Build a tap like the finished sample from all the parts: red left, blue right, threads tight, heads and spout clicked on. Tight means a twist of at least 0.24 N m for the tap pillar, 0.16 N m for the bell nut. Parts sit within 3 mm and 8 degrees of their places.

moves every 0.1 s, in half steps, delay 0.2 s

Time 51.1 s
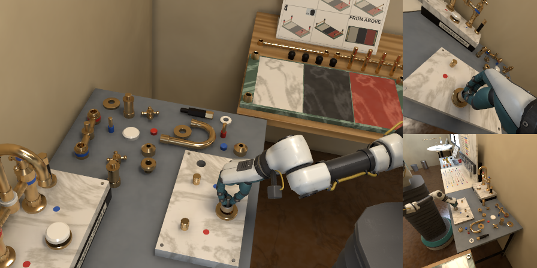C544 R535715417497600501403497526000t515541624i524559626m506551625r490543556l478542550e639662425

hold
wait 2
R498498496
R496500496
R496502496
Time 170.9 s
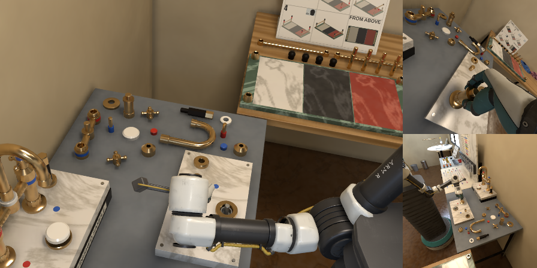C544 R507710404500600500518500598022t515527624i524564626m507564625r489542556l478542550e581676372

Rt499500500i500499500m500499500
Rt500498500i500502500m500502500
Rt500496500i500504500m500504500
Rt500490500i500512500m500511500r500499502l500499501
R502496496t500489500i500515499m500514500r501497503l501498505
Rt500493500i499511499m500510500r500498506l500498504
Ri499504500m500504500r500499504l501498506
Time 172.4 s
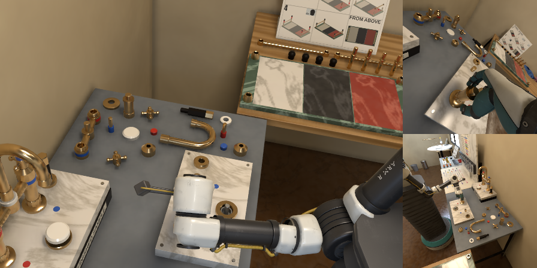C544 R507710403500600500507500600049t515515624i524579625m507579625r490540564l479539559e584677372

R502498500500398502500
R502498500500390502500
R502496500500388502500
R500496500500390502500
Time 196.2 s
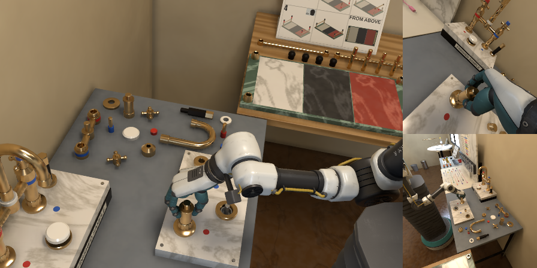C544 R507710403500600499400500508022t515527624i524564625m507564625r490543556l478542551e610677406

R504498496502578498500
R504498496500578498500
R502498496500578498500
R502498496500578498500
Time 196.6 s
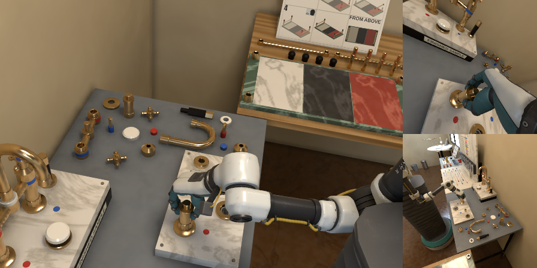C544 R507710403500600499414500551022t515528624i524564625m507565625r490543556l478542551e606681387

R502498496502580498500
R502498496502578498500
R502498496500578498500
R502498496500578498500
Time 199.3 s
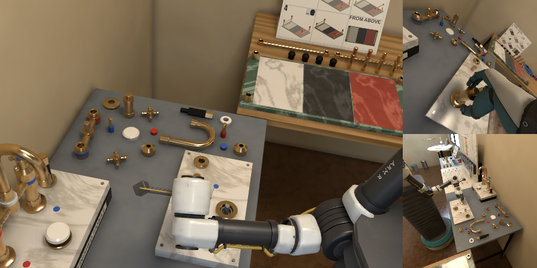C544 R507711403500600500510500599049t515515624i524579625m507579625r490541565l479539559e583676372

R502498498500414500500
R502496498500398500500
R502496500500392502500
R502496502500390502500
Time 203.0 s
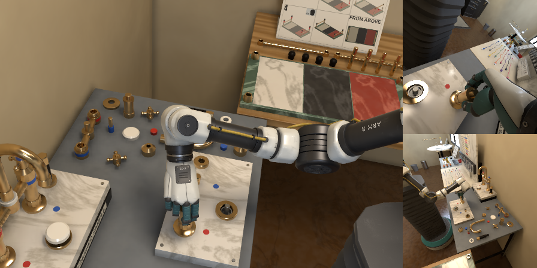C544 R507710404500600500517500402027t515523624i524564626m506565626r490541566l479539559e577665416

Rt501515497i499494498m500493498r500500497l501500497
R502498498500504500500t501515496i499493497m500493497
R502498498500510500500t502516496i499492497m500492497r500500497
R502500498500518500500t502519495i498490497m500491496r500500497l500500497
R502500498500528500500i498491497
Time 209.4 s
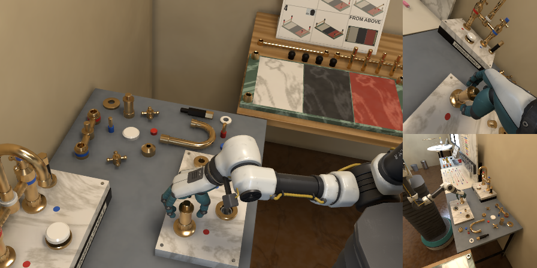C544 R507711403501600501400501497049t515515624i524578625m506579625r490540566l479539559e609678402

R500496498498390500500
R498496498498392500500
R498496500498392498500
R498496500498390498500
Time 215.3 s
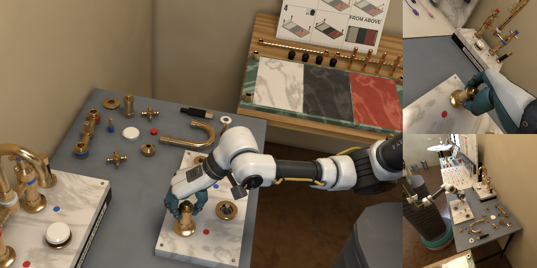C544 R507711404500600499401500483022t515527624i524563626m507564626r490543555l478541550e610676410

hold
hold
R504498498500516500500
R504498498500534500500
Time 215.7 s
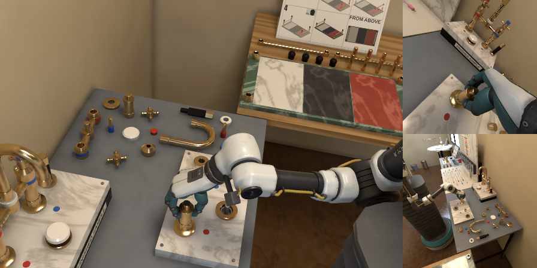C544 R507711403500600500400500502022t515527624i524564626m507564626r490543555l478541550e610678405

R506498496500556498500
R506498496500572498500
R504498496500582498500
R504498496500582498500
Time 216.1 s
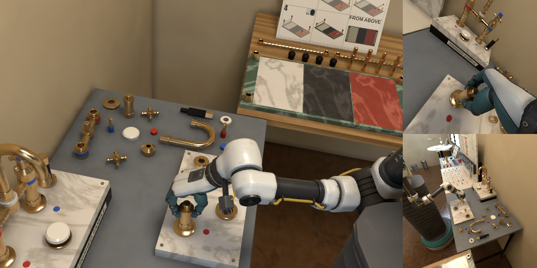C544 R507711404500600500401500516022t516527624i524564626m507564626r490543555l478541550e609680398

R504498496502570498500
R504496496502552498500
R504496496500530498500
hold
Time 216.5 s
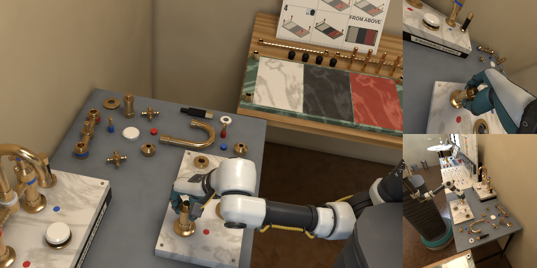C544 R507711403500600499426500568022t516527624i524564626m507564626r490543555l478541550e604681382

hold
hold
R504496494500516500500t502527490i498483494
R504496494500534500500
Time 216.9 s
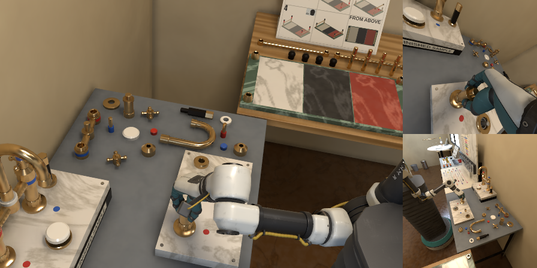C544 R507711404500600499436500577022t516527624i524564626m507564626r490543555l478541550e601681379

R504496494500556498500
R504496494500574498500
R502496494500582498500
R502496496500582498500
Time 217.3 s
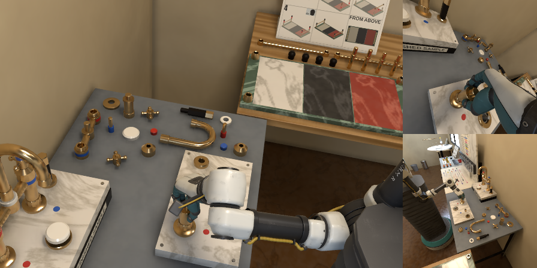C544 R507711404500600500452500588022t516527624i525563626m507564626r490543555l478541550e598680376

R502496496500568500500
R502496496500552500500
R502496496498530500500
hold
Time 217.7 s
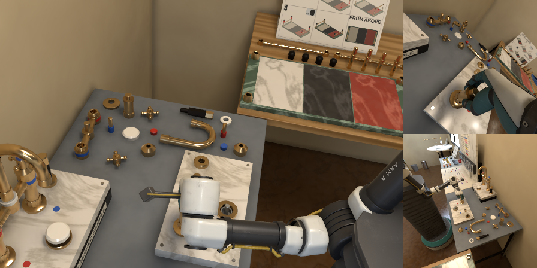C544 R507711404500600500503500600021t516527624i525563626m507564626r490543555l478541550e586677372

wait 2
Rt502514496i498492497m499492497
Rt499500500i500499500m500499500
Rt500498500i500502500m500502500
Rt500496500i500504500m500504500
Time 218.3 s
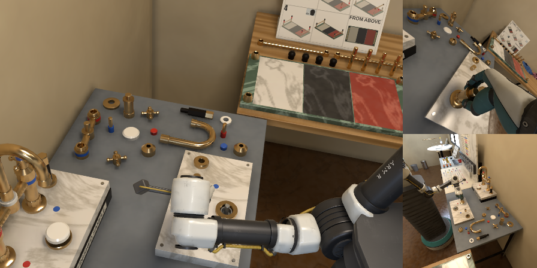C544 R507711404499600500516501599022t516527624i525564626m507564626r490543555l478541550e582676372

R502496496t500491499i500512499m500510499r500499502l500499501
Rt500488500i499516499m500515499r500498506l500499503
Rt500492500i498512499m500511499r500499504l501498506
Ri498504500m500505500r500497504l500500504
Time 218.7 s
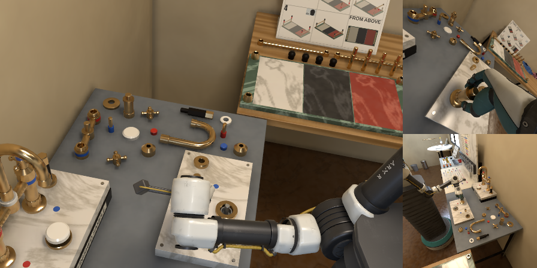C544 R507711403500600499516501599036t515521624i526572626m507571625r490542556l478541551e582676372

Rm500499500r500499505l500499503
Ri500498500l500500502
R502496498502494500500t500501500i500499500
R502496498502482500500r500500502l501500502
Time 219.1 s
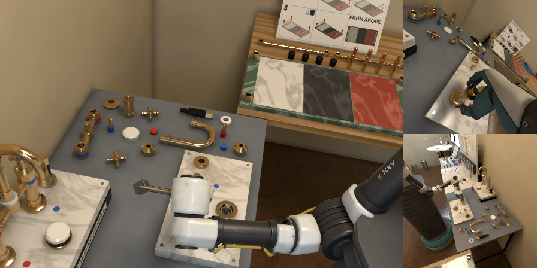C544 R507711403500600499516501599050t515515624i524579625m507579625r490540563l478540556e582676372

R502496498500468500500
R502496498500456500500l500500502
R502498498500438500500
R502498498500416500500
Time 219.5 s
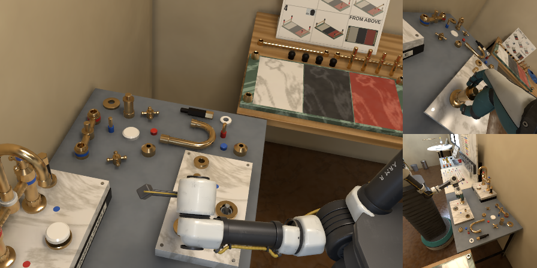C544 R507711403500600499501501600048t515515624i524579625m507578625r490540566l479539558e585677372

R502498500500398500500
R500496500500392502500
R500496500500390502500
R500496500500392502500
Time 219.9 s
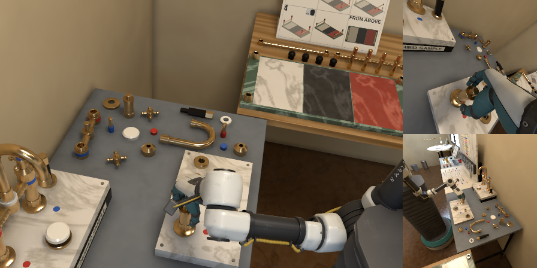C544 R507711403501600499445501583048t515515624i524579625m507578625r490540566l478540559e597680376

R500498498500390500500
R500498498498392500500
R500496498498392500500
R502496498498392500500
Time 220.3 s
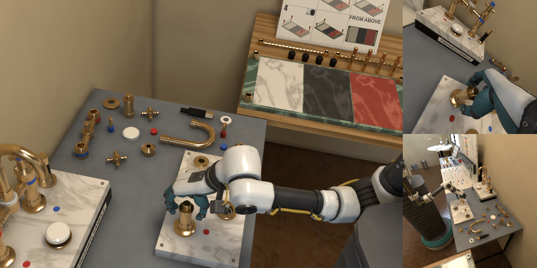C544 R507711403501600501405501533048t515515624i524579625m507578625r490540566l478540559e608681393

R502496498498390500500
R500496498498390500500
R498496498498390500500
R498498498498392498500
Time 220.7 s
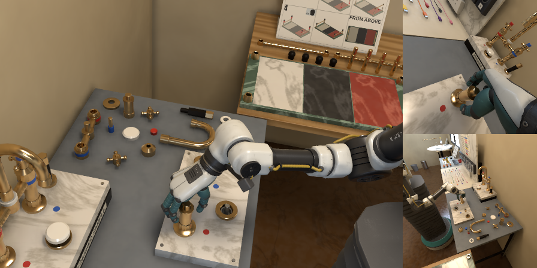C544 R508711404501600501413501451048t515515624i524579625m507578625r490540566l478540559e608672418

R498496498498392498500
R498494498498390498500
R498494498496402498500
R500494498498422498500
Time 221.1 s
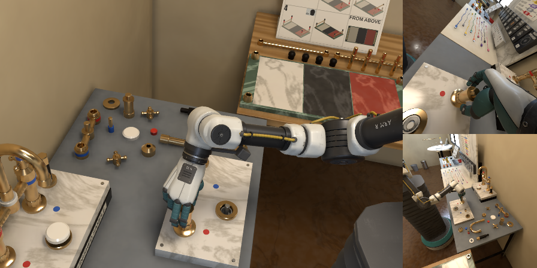C544 R508711404500600502460502408048t515515624i524579625m507578625r490540566l478540559e593666425

R502496498498448498500
R502496498500474498500
hold
hold
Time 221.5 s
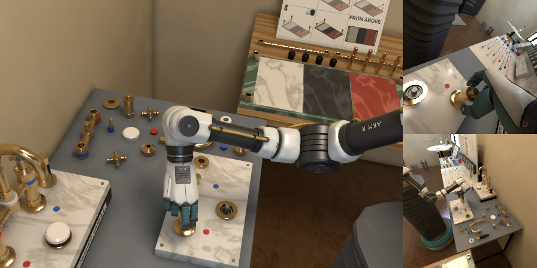C544 R507711404499600500514500401048t515515624i524579625m507578625r490540566l478540559e578665417

hold
R502496498t500505500i500495500m500495500
hold
Ri500495500
Rt499504500i500495500m500495500
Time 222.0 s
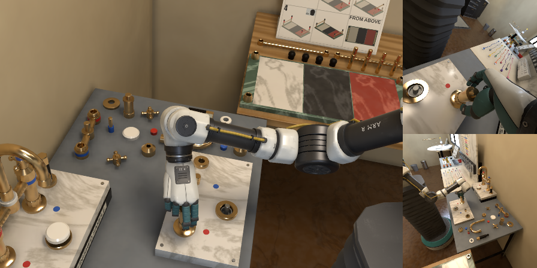C544 R507711404500600500518500402047t516516624i524578625m507577625r490540566l478540559e577665416

Ri500495500
Rt500503500i500495500m500495500
Rt500504500i500495500m500495500
Rt500504500i500495500m500495500
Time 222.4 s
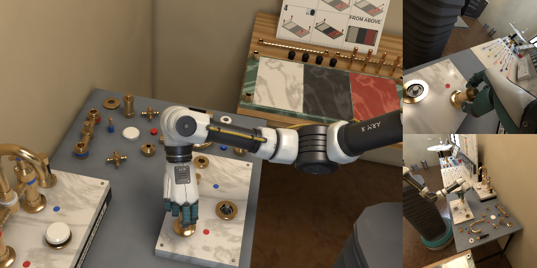C544 R507711404500600500517500402034t515521624i524571625m507571625r490540566l478540559e577665416

Rt500504500i500495500m500495500
Rt500499500i500495500m500495500
Rt500504499i500498499m499498499
Rt501515496i499494498m499494497r500501498l501500498
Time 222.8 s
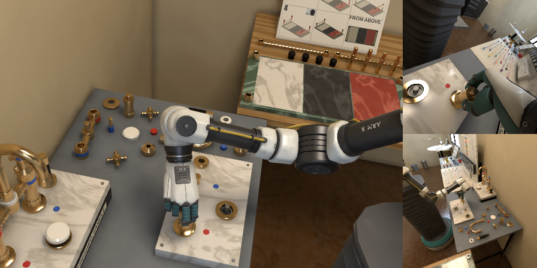C544 R507711404500600500517500402026t515524624i524565626m507565625r490540566l478540559e577665416

Rt502526492i498490496m499490495r500500497
Rt503529491i498487496m500488495l501500497
Rm500487495r500500497
Ri498486496r500500497l500500498
R502496496500504500500l500500498
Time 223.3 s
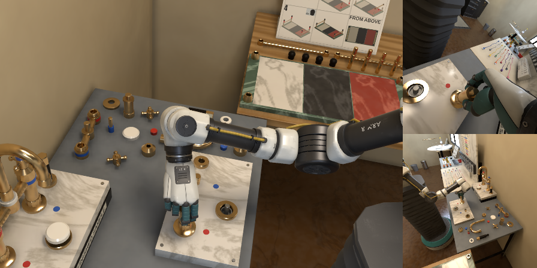C544 R507711404500600500517500402022t515527624i524564625m506564625r490540563l479540557e577665416

R502498498500508500500r500500497l500500498
R502498498500510500500
Rr500501497l500501498
hold
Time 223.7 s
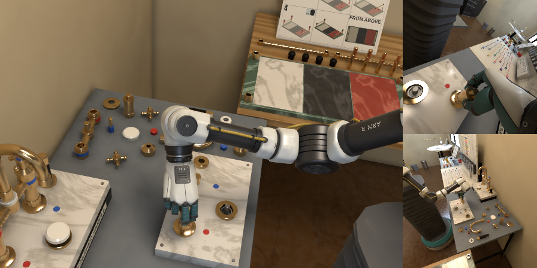C544 R507711404500600500515500401022t515527624i524563625m507564625r490540560l479540555e577665416

hold
Rt504527490r500501498l500501498
R502498498500502502500
R502498498500516502500
R502498498500534500500r499502499
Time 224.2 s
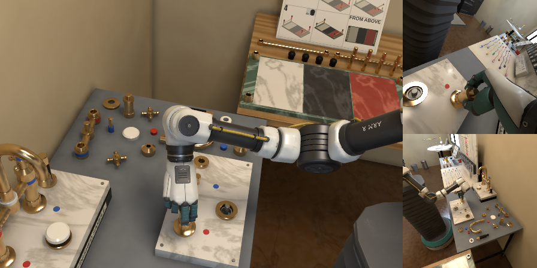C544 R507711404500600500512500401022t514527624i524563625m507564625r490541557l478541552e578665417

R502498498500556500500
R502498498500572500500
R502498498500580500500
R502498498500580500500
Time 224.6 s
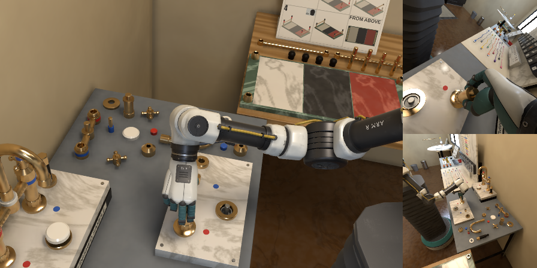C544 R507711404500600500491500400022t514527624i524563625m507564625r490543556l478542551e584665421

R502498498500568500500
R502496498500550502500
R502496498502528502500
R500496498502512500500t506527491
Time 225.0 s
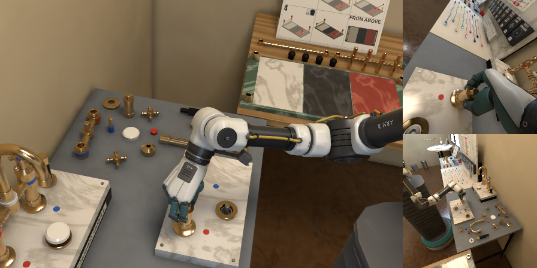C544 R507711404501600500443500418022t514527624i524563625m507564625r490543556l478542551e597666426

R500496498
hold
hold
R502498498500516500500
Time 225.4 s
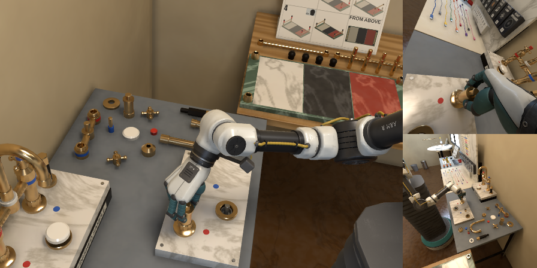C544 R507711404500600500433500426022t513527624i524563625m507565625r490543556l478542551e600667426

R502498498500534500500t507527491i497486495
R502498498500556500500
R502498498502572500500
R502498498502582500500
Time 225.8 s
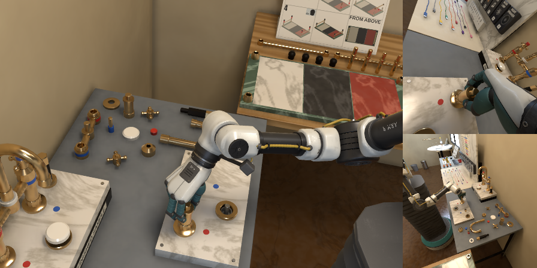C544 R507711404500600500428500430022t514527624i524563625m507565625r490543556l478542551e603668425

R502498498502582500500
R502498498500570500500
R502498500502552500500t510526491m499485494
R502498500502530500500
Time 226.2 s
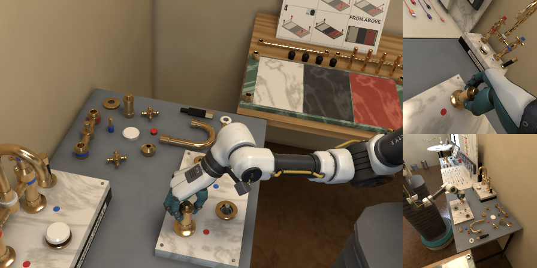C544 R507711403501600500404500471021t512528624i524563625m507565625r490543556l478542551e609675413

Rt514526491m498483493
hold
Rt516526491
hold
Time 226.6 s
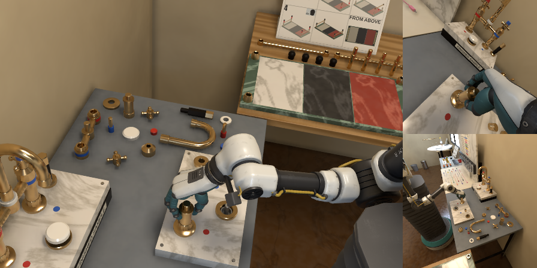C544 R507711403500600500400500501021t509528623i524562625m508566626r490543556l478542551e610678405

R502498500500510498500
R502498498500524498500
R502498498500546498500t515526490i496486495m499485493
R502498498502566500500
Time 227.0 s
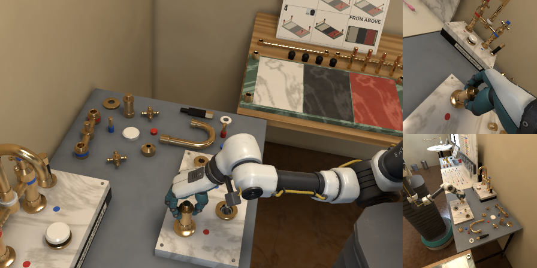C544 R507711403500600500400500502021t511528624i525563625m506565626r490543556l478542551e610678404

R502498500502580500500
R504498504502584498500t504523492m500483492
R508496506502576498500t494511496m500481491
R512496508502562498500t491510496i499493497m500486494
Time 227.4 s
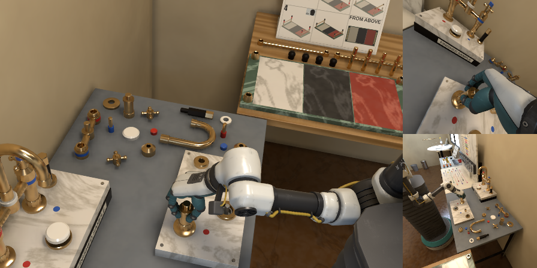C544 R506711402499600499409500541010t527538621i523560624m505566625r490543556l478542551e607681390

R516496508502540496500
R518496508502520496500
hold
Rt494514495i499492498m499482494
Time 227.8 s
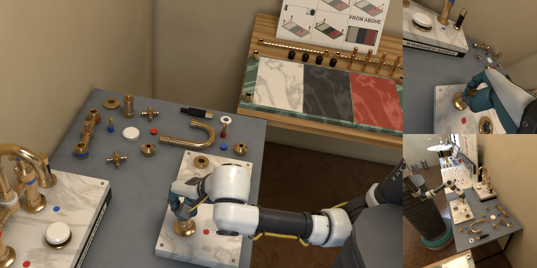C544 R505711402498600499432500573004t525541620i522555623m507566625r490543556l478542551e602681379

hold
R516496508500504496500
R516496508500516496500
R516496508500534496500
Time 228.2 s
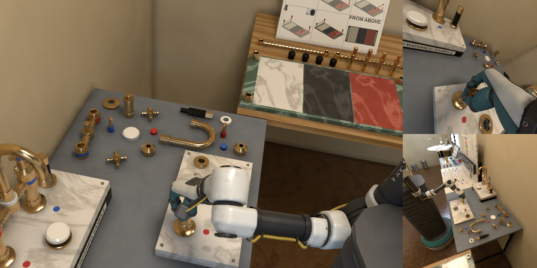C544 R505711402499600500436499577005t525541621i524555624m507567626r490543556l478542551e601681378

R516496508500556496500
R516496508500574496500t494517493i497491496m498479492
R518496508500582496500
R520498508500584496500
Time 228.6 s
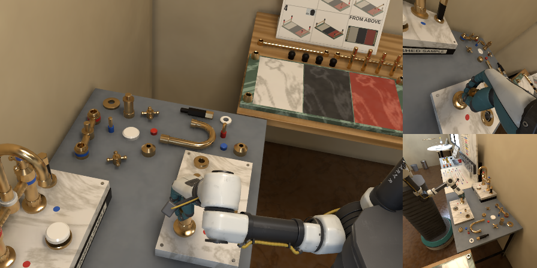C544 R505711402498600499458500591006t523540622i524554624m508568627r490543556l478542551e597680375

R524498506500572496500
R526498502498554494500
R526498498498532494500t496518492i499493498m496479492
hold
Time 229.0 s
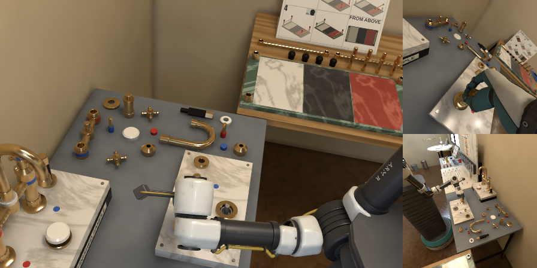C544 R504711403497600500506500600004t522540622i522551622m509566627r490543556l478542551e585677372

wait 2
Rt497515494i499496498m498483493
Rt499505498i500499499m499494498
Rt500499500i500501500m500501500
R524500496t499497500i500503500m500503500
